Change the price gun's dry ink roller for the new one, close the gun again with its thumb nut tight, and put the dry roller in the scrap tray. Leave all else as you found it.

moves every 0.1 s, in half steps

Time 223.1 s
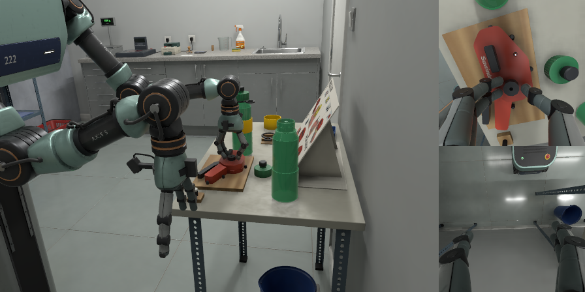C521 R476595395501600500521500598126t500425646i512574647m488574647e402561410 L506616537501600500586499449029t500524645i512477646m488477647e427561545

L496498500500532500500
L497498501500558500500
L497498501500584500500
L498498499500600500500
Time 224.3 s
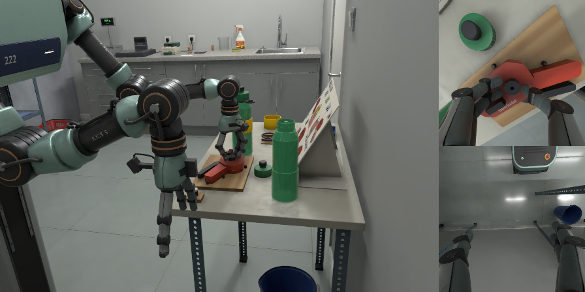C521 R476595395501600500521500598126t500425646i512574647m488574647e402561410 L507617536499600500414499449030t500524645i512477646m488477647e427561545

L498498499498604499500
L497498501498606499500
L497498501500604500500
L497496501500604500500
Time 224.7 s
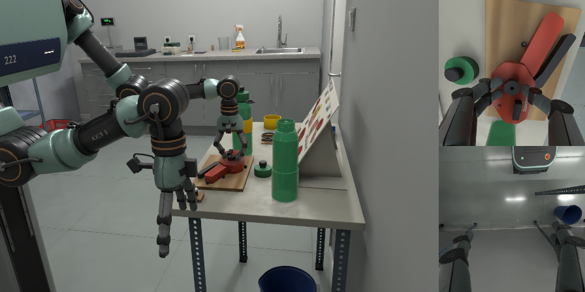C521 R476595395501600500521500598126t500425646i512574647m488574647e402561410 L506617535499600500403499526030t500524645i512477646m488477647e426561545

L498496499500604500500
L498498499500602500500
L498498499500604500500
L497498501500604500500
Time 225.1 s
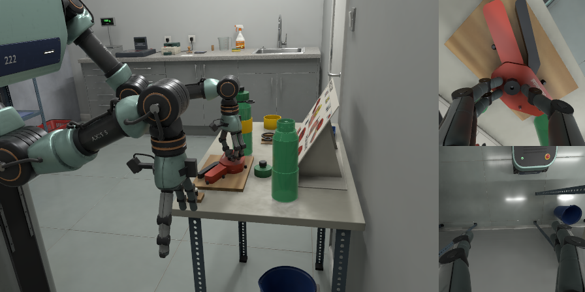C521 R476595395501600500521500598126t500425646i512574647m488574647e402561410 L505616535499600500451499587030t500524645i512477646m488477647e426561545

L497498501500602500500
L497498501502602501500
L497498501500604500500
L498498499500602500500
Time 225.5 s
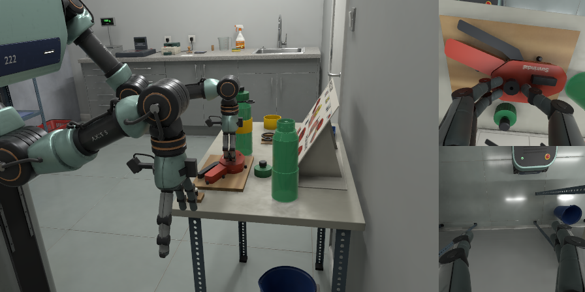C521 R476595395501600500521500598126t500425646i512574647m488574647e402561410 L505617536499600501526499597030t500524645i512477646m488477647e426561545

L498498499500602500500
L498498499500604500500
L498498499500602500500
L498498499500590500500
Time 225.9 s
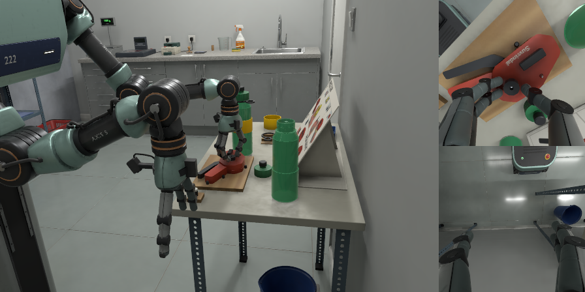C521 R476595395501600500521500598126t500425646i512574647m488574647e402561410 L505617537500600501586499551030t500524645i512477646m488477647e427561545

L498496499500570500500
L497496501500546500500
L497498501500520500500
hold
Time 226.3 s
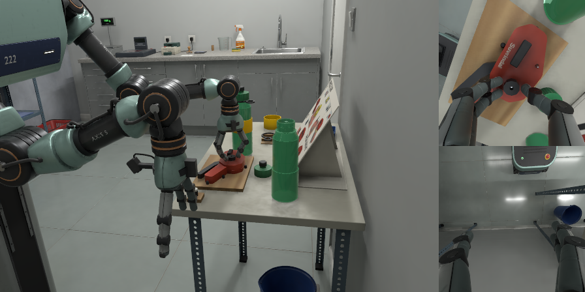C521 R476595395501600500521500598126t500425646i512574647m488574647e402561410 L505617537500600501597500525030t500524645i512477646m488477647e427561545

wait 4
L497498498
hold
hold
hold
Lt500495500i500504500m500506499
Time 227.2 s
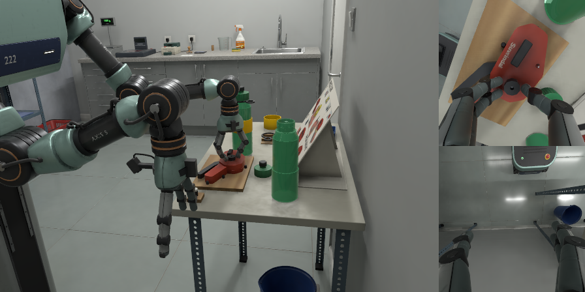C521 R476595395501600500521500598126t500425646i512574647m488574647e402561410 L505617537500600501597499526030t500524645i512477646m488477647e427561545

hold
Lt500495500i500504500m500506500
Lt500501500i500504500m500505500
Li500504500m500499500
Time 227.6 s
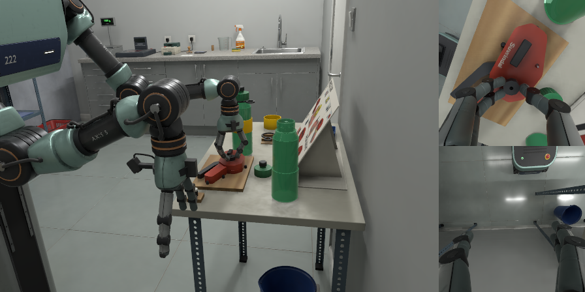C521 R476595395501600500521500598126t500425646i512574647m488574647e402561410 L505617537500600501597500526022t500522646i512482646m488482647e427561545

Li500504500
Li500505500m500499500
Lt500496499i500502499m500503499
L498498499500488500500t500492497i500504498m500507498
L498498499500468500500t500491497i500505498
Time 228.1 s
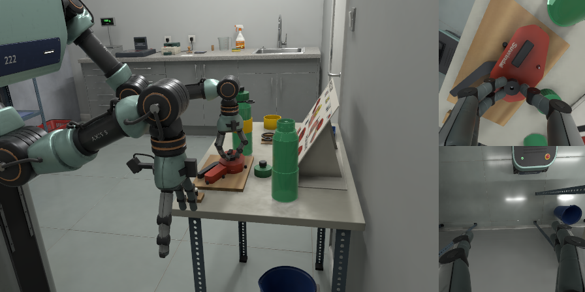C521 R476595395501600500521500598126t500425646i512574647m488574647e402561410 L505617537500600501595500532020t500521645i512484646m488483646e427561545

L498498499500442500500m500506498
L497496501500418500500t500491497i500506498m500507498
L497496501501402498500t500490496i500508497m500509497
L498498499501396498500
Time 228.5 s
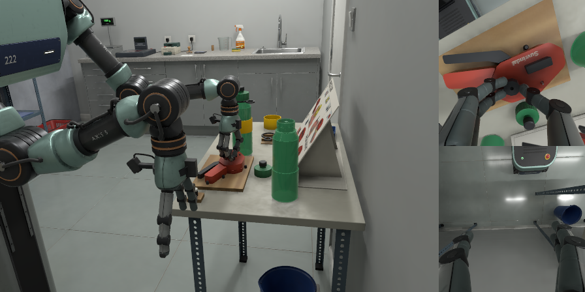C521 R476595395501600500521500598126t500425646i512574647m488574647e402561410 L505617536500600501556499583019t500520645i512485646m488484646e426561545

L498496499500396500500t500490497
L498496499500398500500t500488496i500508497m500509497
L498496499500398500500t500486496i500509497m500511497
L498496499501396498500t500490497i500507498m500508498
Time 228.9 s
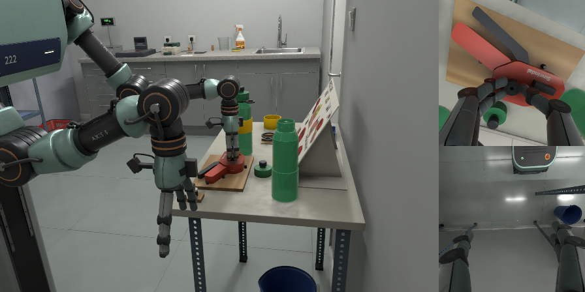C521 R476595395501600500521500598126t500425646i512574647m488574647e402561410 L505617536499600501482499598018t500520645i512485646m488484646e427561545

L497496501501396498500
L497496501500396500500t500489496m500509497
L497496501500396500500i500508497
L498496499500396500500t500487495i500509497m500511496
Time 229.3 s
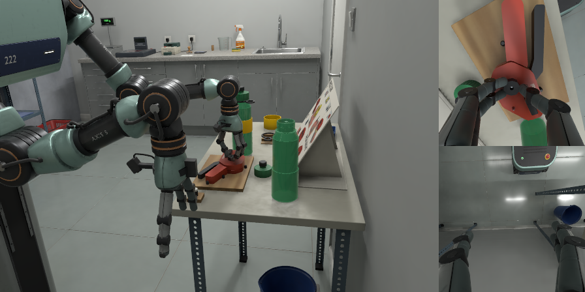C521 R476595395501600500521500598126t500425646i512574647m488574647e402561410 L506617535499600500417499556018t500520645i512485646m488484647e426561545

L498496499500396500500t500489496i500508497m500509496
L498496499500398500500
L497496501500396500500
L497496501501394498500t500490496i500507497m500508497
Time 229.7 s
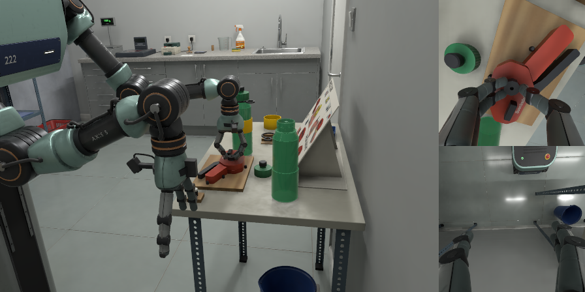C521 R476595395501600500521500598126t500425646i512574647m488574647e402561410 L506617535499600499402499481018t500520645i512485646m488484646e427561545

L498496499503396499500t500488495i500508497m500510496
L498496499500398500500t500489496i500507498m500509497
L498496499500398500500t500487495i500508497m500510496
L498496499501398498500t500490496i500507497m500508497
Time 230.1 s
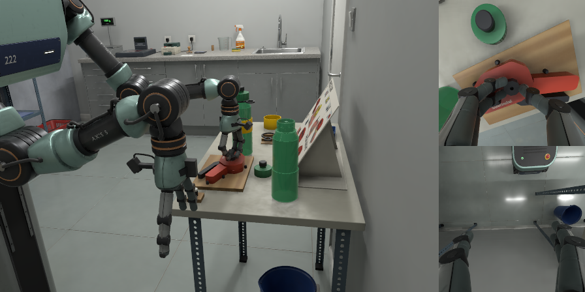C521 R476595395501600500521500598126t500425646i512574647m488574647e402561410 L507617536499600499444499417018t500520645i512485646m488484646e427561545

L498494499501396498500
L496494500500396500500i500507498
L497494501500396500500t500488496i500508498m500510497
L498496499500396500500t500490497i500507498m500509497
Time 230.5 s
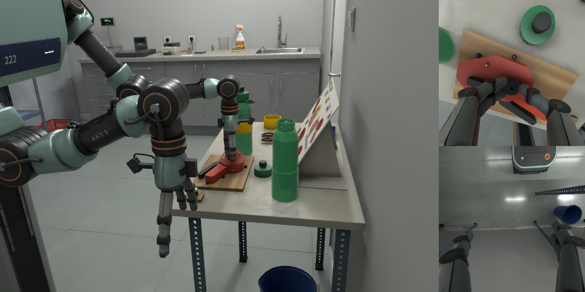C521 R476595395501600500521500598126t500425646i512574647m488574647e402561410 L507616537500600499518499402018t500520645i512485646m488484646e427561545

L498496499501396498500t500489496i500508497m500510496
L498496499501396498500t500490497i500507498m500509497
L498496499500410500500t500489496i500508497m500510496
L498496499500430500500t500490497i500507498m500509497
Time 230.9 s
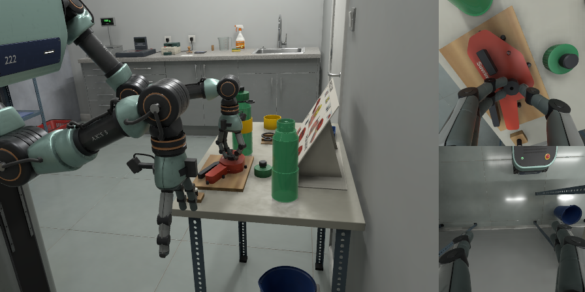C521 R476595395501600500521500598126t500425646i512574647m488574647e402561410 L506616537501600500578500438018t500520645i512485646m488484646e427561545

L497496501500456500500
L497496501500480500500
Lt500490496i500507497
hold
hold
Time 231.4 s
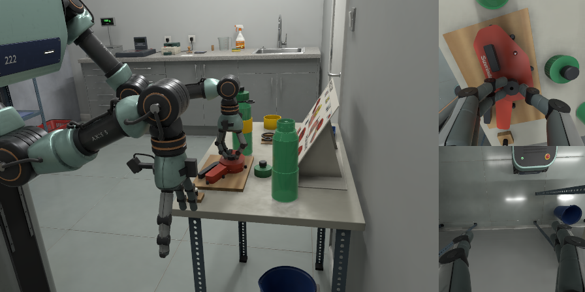C521 R476595395501600500521500598126t500425646i512574647m488574647e402561410 L506616537501600500586500449018t500520645i512485646m488484646e427561545

hold
Lt500495499i500504499m500505499
Lt500500501i500500501m500501500
Lt500502500i500499500m500499500
Lt500502500i500497500m500497500
L497498498t500503499i500496499m500496499
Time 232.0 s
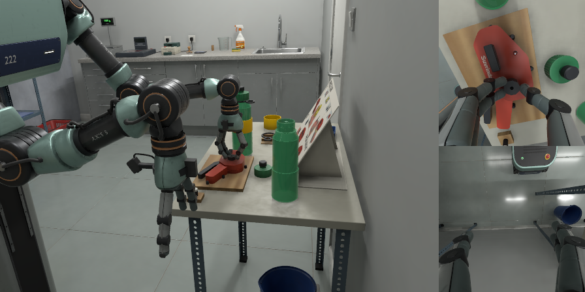C521 R476595395501600500521500598126t500425646i512574647m488574647e402561410 L506616537501600500586500449023t500522646i512483647m488482647e427561545

hold
Li500496500m500497500
Li500496500m500497500
L497498501500510500500
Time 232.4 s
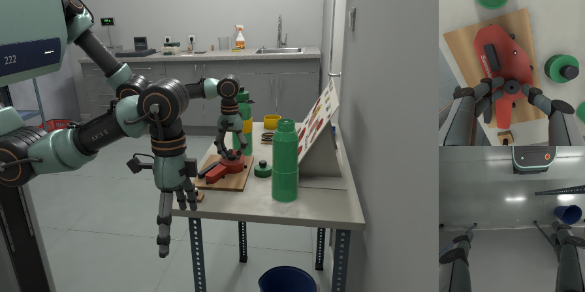C521 R476595395501600500521500598126t500425646i512574647m488574647e402561410 L506616537501600500586500449029t500524645i512479646m488478646e427561545

L497498501500532500500
L497498501500558500500
L497498501500582500500
L498498499500600500500
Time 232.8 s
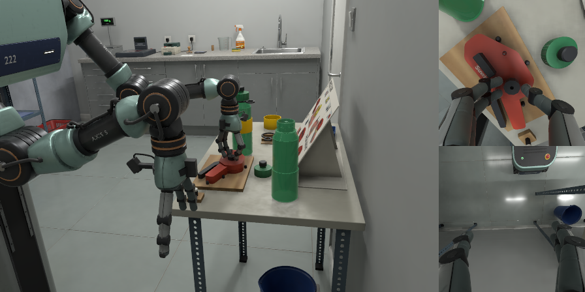C521 R476595395501600500521500598126t500425646i512574647m488574647e402561410 L506616537500600500558500419030t500524645i512477646m488477646e427561545

L498498499500604500500
L498498499500602500500
L497498501500604500500
L497496501500604500500
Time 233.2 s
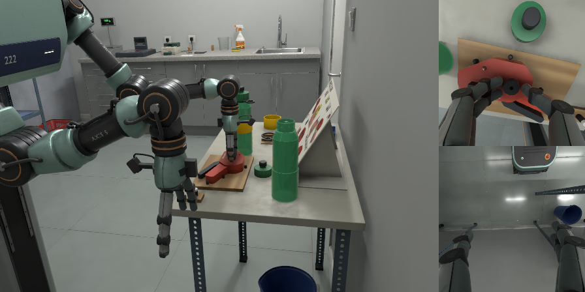C521 R476595395501600500521500598126t500425646i512574647m488574647e402561410 L507616536500600500483500401030t500524645i512477646m488477646e427561545

L498496499500602500500
L498498499499602502500
L498498499499602502500
L497498501498604499500
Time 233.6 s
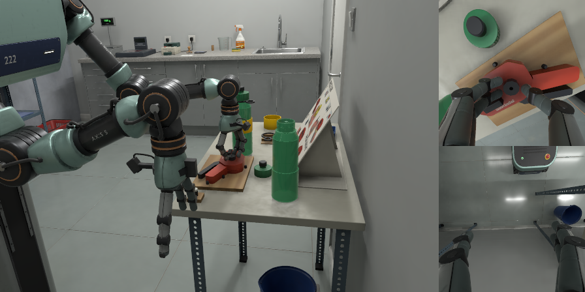C521 R476595395501600500521500598126t500425646i512574647m488574647e402561410 L507616536499600500419499441030t500524645i512477646m488477646e427561545

L497498501498604499500
L497498501500604500500
L500498500500602500500
L498498499500604500500
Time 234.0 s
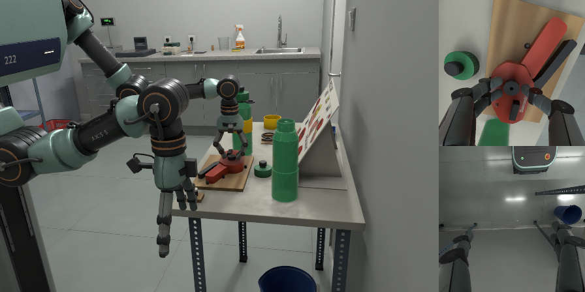C521 R476595395501600500521500598126t500425646i512574647m488574647e402561410 L506616535499600500401499516030t500524645i512477646m488477646e427561545

L498498499500604500500
L498498499500604500500
L498496499500602500500
L497496501500602500500
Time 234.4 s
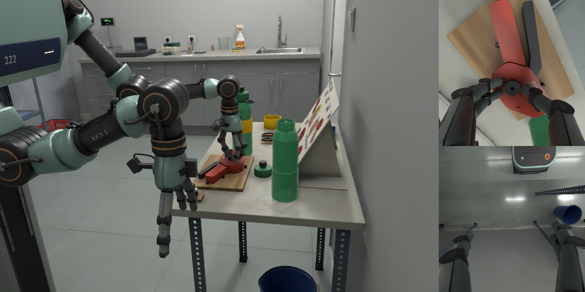C521 R476595395501600500521500598126t500425646i512574647m488574647e402561410 L505616535499600501442499581030t500524645i512477646m488477646e427561545

L497498501500602500500
L497498501500604500500
L497498501499604502500
L497498501500604500500
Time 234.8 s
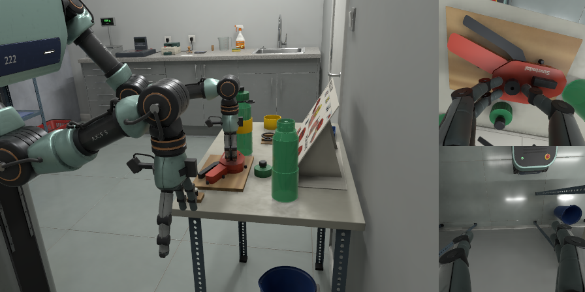C521 R476595395501600500521500598126t500425646i512574647m488574647e402561410 L505616536499600501516499599030t500524645i512477646m488477646e427561545

L498498499500604500500
L498498499500602500500
L498496499500602500500
L497498501500590500500
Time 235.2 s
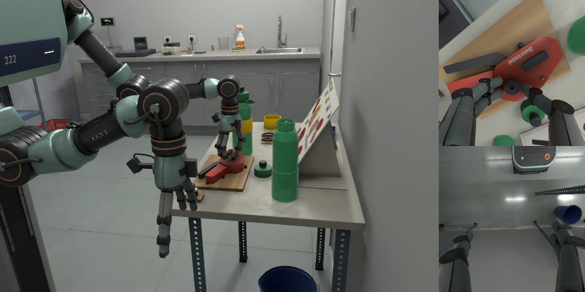C521 R476595395501600500521500598126t500425646i512574647m488574647e402561410 L505616537500600501581499559030t500524645i512477646m488477646e427561545

L497498501500572500500
L497498501500544500500
L497498501500520500500
hold
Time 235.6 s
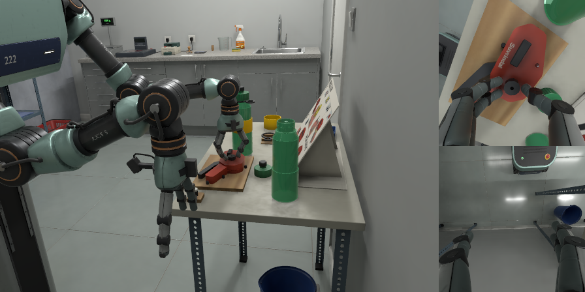C521 R476595395501600500521500598126t500425646i512574647m488574647e402561410 L505616537500600501597500525030t500524645i512477646m488477646e427561545

hold
Lt500497500i500503500m500503500
Lt500496500i500504500m500504500
Lt500496500
Lt500496500i500504500m500504500
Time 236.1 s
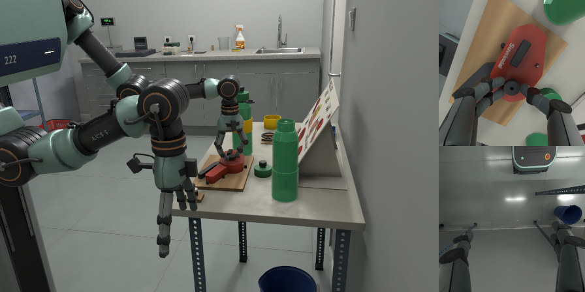C521 R476595395501600500521500598126t500425646i512574647m488574647e402561410 L505616537500600501597500525024t500521645i512480646m488480646e427561545

Lt500501500i500504500m500504500
Li500504500m500504500
Li500504500m500499500
Li500504500
L498498499500496500500i500501500
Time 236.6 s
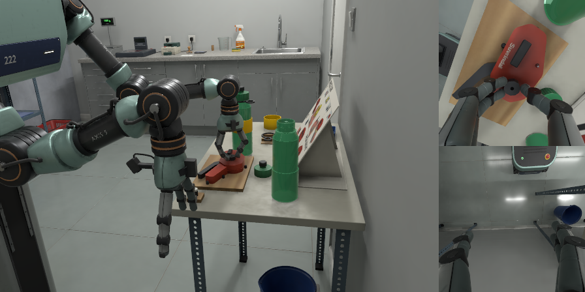C521 R476595395501600500521500598126t500425646i512574647m488574647e402561410 L505616537500600501597500526023t500523645i512484647m488481646e427561545

L498498499500478500500t500494499i500503499m500505499
L498498499501456498500t500490497i500506498m500508498
L498498499501428498500t500493498i500505498m500506499
L498498499500408500500t500493498i500506498m500506499
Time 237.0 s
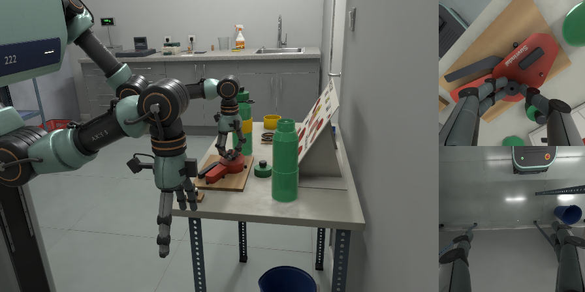C521 R476595395501600500521500598126t500425646i512574647m488574647e402561410 L505616537500600502577499563019t500520645i512485646m488484646e426561545

L498498499500400500500t500492497i500507497m500507498
L498498499500398500500t500490496i500508497m500508497
L498498499501396498500
L498496499501396498500m500507498
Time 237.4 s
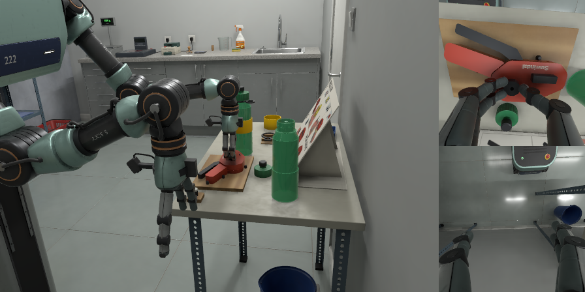C521 R476595395501600500521500598126t500425646i512574647m488574647e402561410 L505616536499600501511499599018t500520645i512486646m488484646e427561545

L498496499500396500500t500489496i500509497m500508497
L498496499500396500500t500490497i500508498m500507498
L498496499500396500500
L498496499501398498500t500488496i500509497m500508497
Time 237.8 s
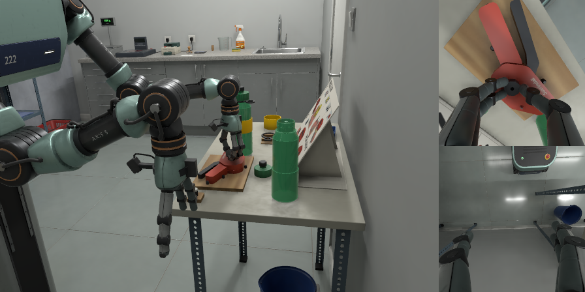C521 R476595395501600500521500598126t500425646i512574647m488574647e402561410 L505616535498600500437499578018t500520645i512486646m488484646e427561545

L497496501501396498500t500490496i500507497m500507497
L497496501500398500500t500488495i500508496m500508497
L497496501500398500500t500487495i500510496m500509497
L498496499500394500500t500490497i500507498m500507498
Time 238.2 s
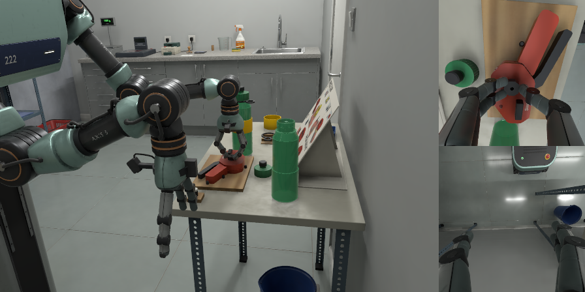C521 R476595395501600500521500598126t500425646i512574647m488574647e402561410 L506616535499600500401499511017t500520645i512486646m488484646e427561545

L498496499500394500500t500490496i500508497m500508497
L498496499501396498500t500488496i500509497m500509497
L498496499501398498500t500489496i500508497m500508497
L498496499500396500500
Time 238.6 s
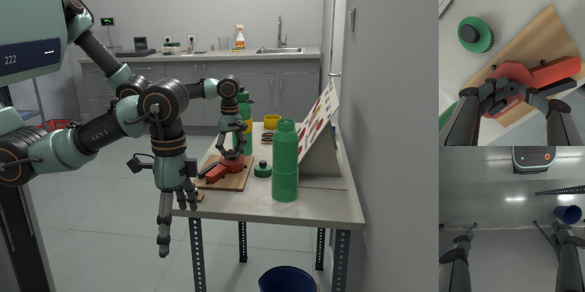C521 R476595395501600500521500598126t500425646i512574647m488574647e402561410 L507616536500600499422499438017t500520645i512486646m488484646e426561545

L498496499500396500500t500490496
L497496501500394500500
L497496501500396500500
L497496501500396500500t500489496i500509497m500509497
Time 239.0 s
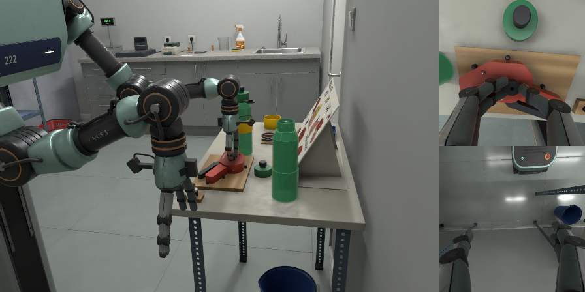C521 R476595395501600500521500598126t500425646i512574647m488574647e402561410 L507616537500600499489499401017t500520645i512486646m488484646e427561545

L498496499501398498500t500490497i500507498m500507498
L498496499503396499500i500507497
L498496499500398500500t500489496i500509497m500509497
L498496499500400500500t500490496i500508497m500509497
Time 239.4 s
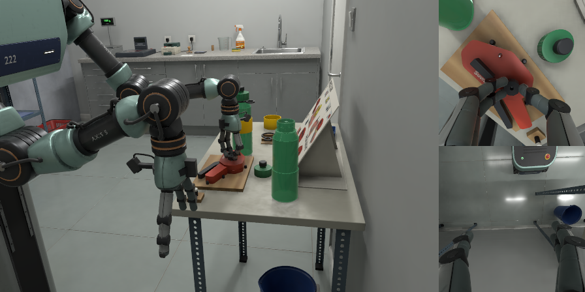C521 R476595395501600500521500598126t500425646i512574647m488574647e402561410 L507616537501600500563500422017t500519645i512486646m488484646e427561545

L498496499500418500500m500508497
L497496498500442500500
L497496498500468500500t500491497
hold
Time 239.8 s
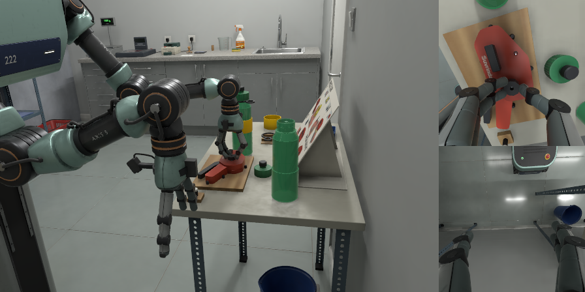C521 R476595395501600500521500598126t500425646i512574647m488574647e402561410 L506616537500600500587500450017t500519645i512486646m488484646e427561545

L497496501
hold
hold
L498496499
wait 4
L498494499
hold
hold
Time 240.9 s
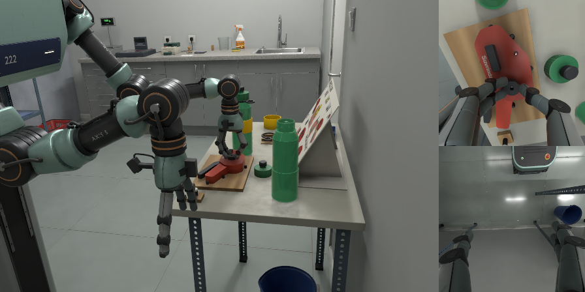C521 R476595395501600500521500598126t500425646i512574647m488574647e402561410 L506616537500600500586500450018t500520645i512486646m488484646e427561545

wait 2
L497494501
L497492501
L498492499t500490496m500509497
L498492499t500488495i500510496m500510496
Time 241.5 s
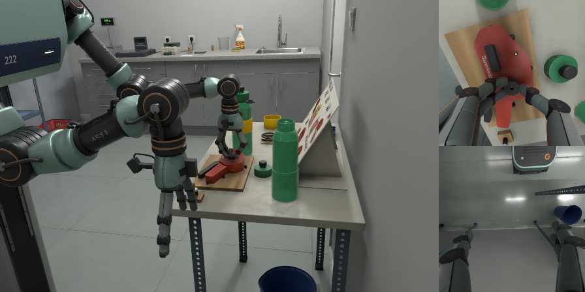C521 R476595395501600500521500598126t500425646i512574647m488574647e402561410 L506615537500600500586500450018t500520645i512486646m488484646e427561545

L497492501t500487495i500511496m500511496
Lt500486494m500512495
hold
Lt500486495
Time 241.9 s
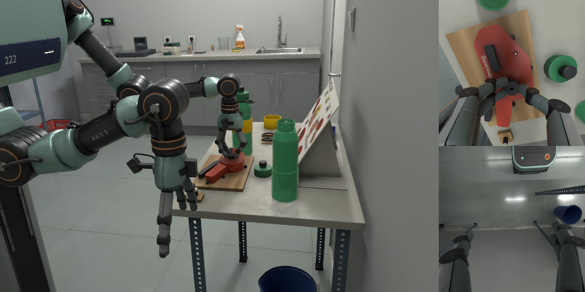C521 R476595395501600500521500598126t500425646i512574647m488574647e402561410 L506615537500600500586500450017t500519645i512486646m488484646e427561545

L498494499
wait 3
L498498499
L498500499
L497502501
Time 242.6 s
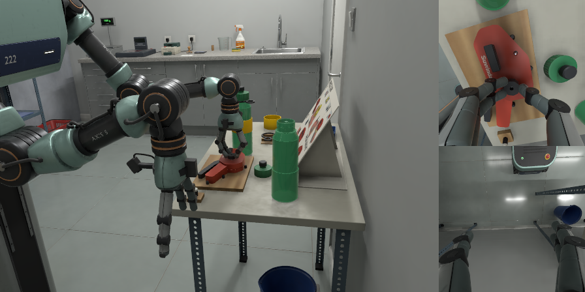C521 R476595395501600500521500598126t500425646i512574647m488574647e402561410 L506615537500600500586500450017t500519645i512486646m488484646e427561545

hold
hold
L498498499
hold
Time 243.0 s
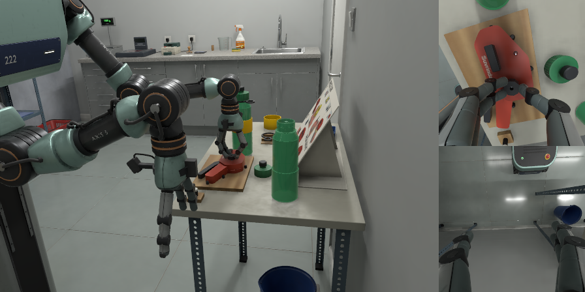C521 R476595395501600500521500598126t500425646i512574647m488574647e402561410 L506616537500600500586500450017t500519645i512486646m488484646e427561545

hold
Lt500490496i500509497m500509497
Lt500497499i500503499m500503499
Lt500501500i500499500m500499500
Lt500502500i500498500m500498500
Lt500503500i500497500m500497500
Lt500503500i500496500m500496500
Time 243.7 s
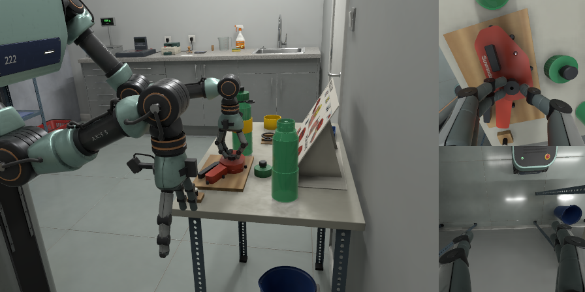C521 R476595395501600500521500598126t500425646i512574647m488574647e402561410 L506616537500600500586500450022t500522645i512483647m488482646e427560545

hold
Lt500500499i500496500m500497500
Lt500500499i500496500m500498500
Lt500501500m500498500
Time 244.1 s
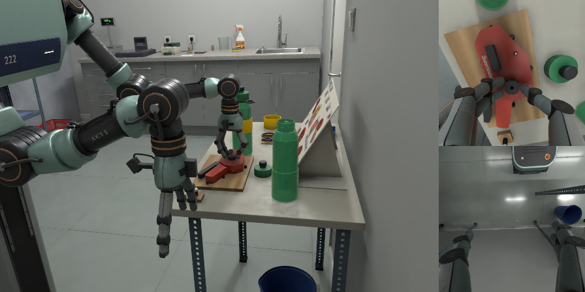C521 R476595395501600500521500598126t500425646i512574647m488574647e402561410 L506616537500600500586500450027t500523645i512479647m488478646e427560545

L497498501500504500500t500501501
L497498501500522500500
L498496499500544500500
L498496499500570500500
